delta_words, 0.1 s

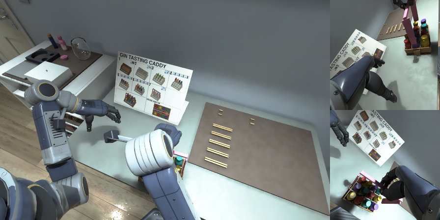R -11 467 223, 0 100 -2, 27 2 96, 5, tips 16 35 124, 24 54 125, 7 54 125, -10 42 56, -22 41 51. L -248 528 352, 0 100 0, -92 0 -39, 96, tips 15 12 123, 21 -106 124, 4 -106 125, -13 -107 122, -28 -104 102. Base. Camera 711, 0 78 63, 100 0 0

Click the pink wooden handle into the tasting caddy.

R down 14 away 1 tipaway 0 close 5t502518493i498491496m499490494r500500500l500500500 L right 0 tipaway 0 B500500500
